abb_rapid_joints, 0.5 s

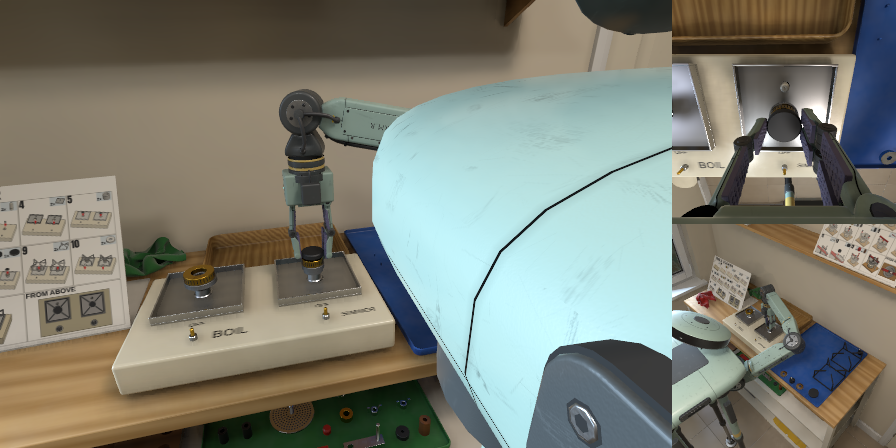R joints 32 114 -72 102 -62 101 75, 626 194 138, 0 0 -100, 5 -100 0, 42. Torso joints 581. Base. Camera 6 233 443, 91 -13 -39, -15 -99 -4
MoveAbsJ [31.6,114.3,-71.7,102.1,-61.8,101.0,74.7], vmax, fine, tool0;
g_MoveTo 42.4;
Set_torso [580.9];
Set_base [0.0,0.0,0.0];

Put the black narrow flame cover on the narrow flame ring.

MoveAbsJ [31.6,113.9,-72.2,102.6,-62.2,100.4,74.8], vmax, fine, tool0;
g_MoveTo 37.8;
